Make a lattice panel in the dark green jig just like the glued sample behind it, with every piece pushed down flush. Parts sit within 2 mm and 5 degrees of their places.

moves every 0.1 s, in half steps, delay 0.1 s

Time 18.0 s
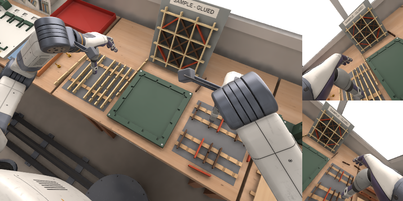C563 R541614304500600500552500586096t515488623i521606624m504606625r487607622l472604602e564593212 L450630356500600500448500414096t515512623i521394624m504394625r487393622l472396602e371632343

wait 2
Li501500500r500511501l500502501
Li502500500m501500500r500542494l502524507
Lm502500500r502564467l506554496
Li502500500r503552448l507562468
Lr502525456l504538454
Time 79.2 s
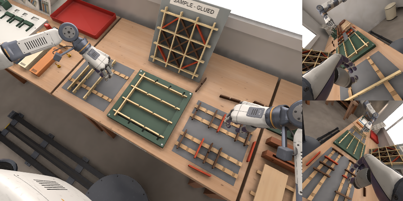C563 R561652297500600500414500551007t515531624i516562625m506544574r490540566l479539559e565614210 L434670367507600495414509551014t515468625i524438625m506439625r490460566l479461559e346614338

L456520525
L475524514
L487522507
L496516504
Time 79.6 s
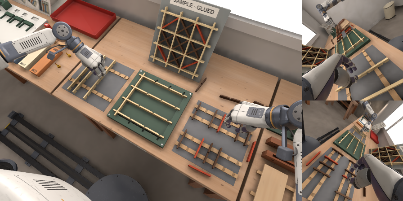C563 R561652297500600500414500551007t515531624i516562625m506544574r490540566l479539559e565614210 L427674371507600495414508551014t515468625i524438625m506439625r490460566l479461559e344616337

hold
L502504500
hold
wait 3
L500510500
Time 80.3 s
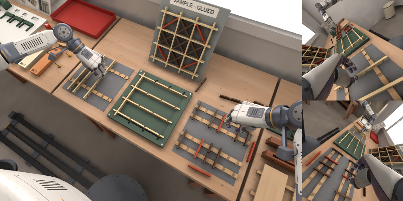C563 R561652297500600500414500551007t515531624i516562625m506544574r490540566l479539559e565614210 L427675371507600496414508551014t515468625i524438625m506439625r490460566l479461559e344616337

L500520500
L500526500
L500522500
L500516500
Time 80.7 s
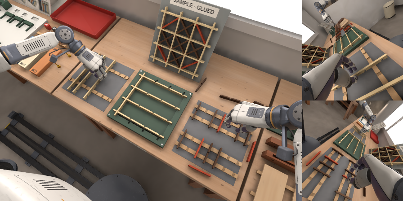C563 R561652297500600500414500551007t515531624i516562625m506544574r490540566l479539559e565614210 L427679371507600495414508551014t515468625i524438625m506439625r490460566l479461559e345618337

L500510500
hold
L500502500
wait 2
Lt500495500i500505500m500505500
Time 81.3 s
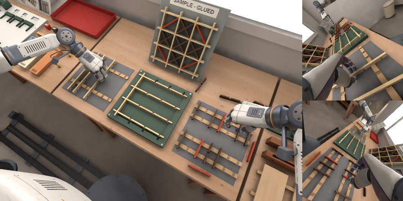C563 R561652297500600500414500551007t515531624i516562625m506544574r490540566l479539559e565614210 L427681371507600496414508551014t515468625i524438625m506439625r490460566l479461559e345619337

hold
Lt500495500i500505500m500505500
Lt499495500i500506500m500505500
Lt499495500i500505500m500505500
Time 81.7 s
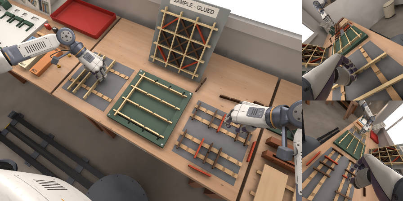C563 R561652297500600500414500551007t515531624i516562625m506544574r490540566l479539559e565614210 L427681371507600496414508551004t515463625i524444626m506444626r490460566l479461559e345619337

Lt500498499i500502499m500501499
Lt501490496i499504498m500503497r500500499l500500499
Lt502482493i498507497m500507496r500500497l501500497
Lt502477491i497510496m500510495
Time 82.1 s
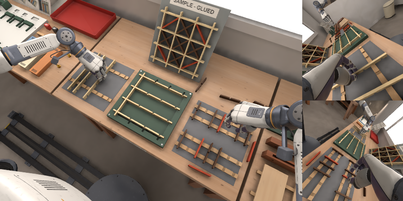C563 R561652297500600500414500551007t515531624i516562625m506544574r490540566l479539559e565614210 L427681371507600496414508551002t515462624i524445626m506445625r490460565l479461558e345619337

Lt502479491m499510495r500500497
Li498511496m499511495r500500497l501499497
hold
Li498511495r500500497
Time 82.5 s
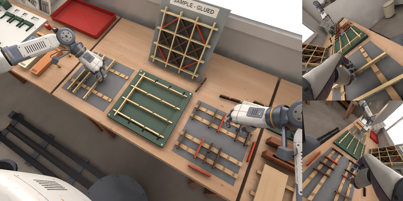C563 R561652297500600500414500551007t515531624i516562625m506544574r490540566l479539559e565614210 L427681371507600496414508551001t515461624i524445626m507445625r490460561l479460555e345619337

Lr500499497l500500498
hold
Lm498510495r500500498l501502501
hold
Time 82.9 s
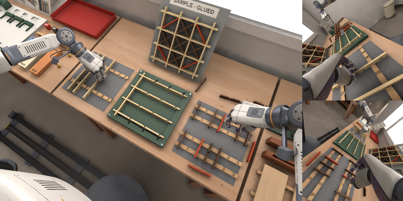C563 R561652297500600500414500551007t515531624i516562625m506544574r490540566l479539559e565614210 L427681371507600496414508551001t515461624i524445625m507445625r490459558l479461553e345619337

hold
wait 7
L500496500
L500492500
L500478500
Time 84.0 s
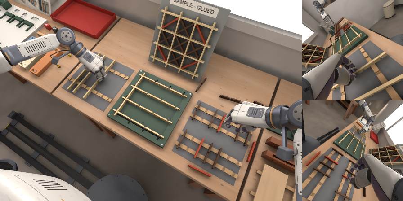C563 R561652297500600500414500551007t515531624i516562625m506544574r490540566l479539559e565614210 L427680371507600496414508551001t515461624i524445625m506445625r490459558l480462554e345618337

L502466498
L513448493
L527440484e506474506
L556448470
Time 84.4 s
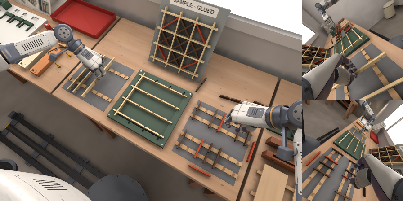C563 R561652297500600500414500551007t515531624i516562625m506544574r490540566l479539559e565614210 L429673370507600496414508551001t515461624i524445625m506445625r490459558l480462554e345615337

L579466458
L594486449
L596494447
L599500443500500498500e552500522
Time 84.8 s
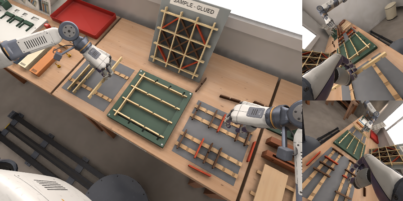C563 R561652297500600500414500551007t515531624i516562625m506544574r490540566l479539559e565614210 L444667361506600496414508551001t515461624i524445625m506445625r490459558l480462554e352614341

L596500445e558494523
L598500445e566494523
L596500447e571498521
L590502451e569498517
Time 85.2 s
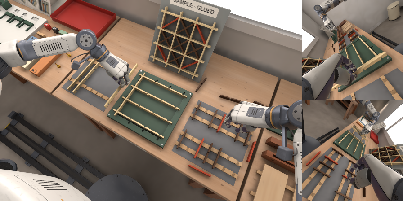C563 R561652297500600500414500551007t515531624i516562625m506544574r490540566l479539559e565614210 L463667350507600496414508551001t515461624i524445625m506445625r490459558l480462554e365613345

L580504454500500498500
L565512463
L552520470
L533524482
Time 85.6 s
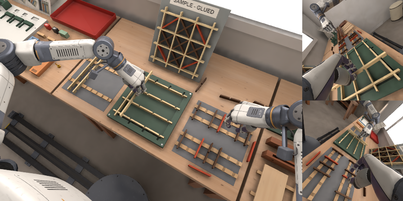C563 R561652297500600500414500551007t515531624i516562625m506544574r490540566l479539559e565614210 L477668341507600496414508551001t515461624i524445625m506445625r490459558l480462554e376614347

L517526491
L504520496
L500512498
L500506500
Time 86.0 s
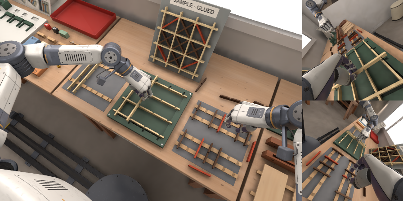C563 R561652297500600500414500551007t515531624i516562625m506544574r490540566l479539559e565614210 L481673339507600496414509551001t515461624i524445625m506445625r490459558l480462554e378616347

hold
hold
hold
hold
L500502500502500498500
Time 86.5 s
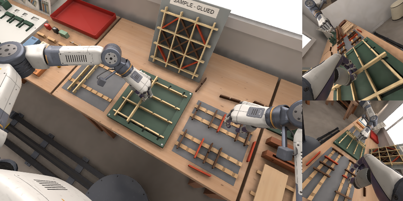C563 R561652297500600500414500551007t515531624i516562625m506544574r490540566l479539559e565614210 L481673339508600496414509551001t515461624i524445625m506445625r490459558l480462554e378617347

L500506498
L500508498502500498500
L498508500
L498508500
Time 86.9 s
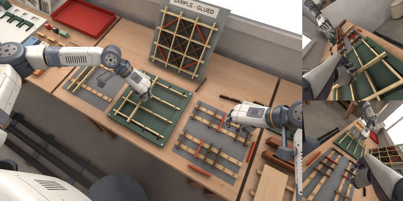C563 R561652297500600500414500551007t515531624i516562625m506544574r490540566l479539559e565614210 L481675339509600497415509551001t515461624i524445625m506445625r490459558l480462554e378617346

L500510500
L500510500
L500510500
L500508500
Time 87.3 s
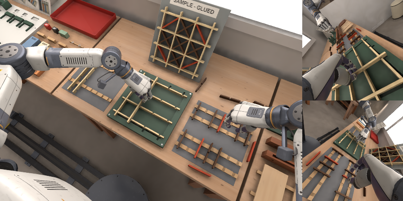C563 R561652297500600500414500551007t515531624i516562625m506544574r490540566l479539559e565614210 L481676339509600497415509551001t515461624i524445625m506445625r490459558l480462554e378618346

L500510500
L500512500
L500512500
L500508500
